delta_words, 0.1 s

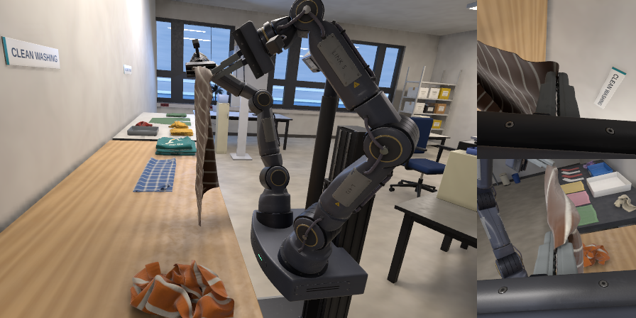R -125 -16 974, 22 23 -95, -97 13 -19, 2. L -49 -19 657, -82 54 18, -57 -82 -12, 2. Base. Camera 1318, 2 28 96, 100 -7 0

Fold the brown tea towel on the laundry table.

R right 11 down 1 away 1 tipright 9 close 2 L right 13 up 1 near 1 tipright 1 close 2 B500500500
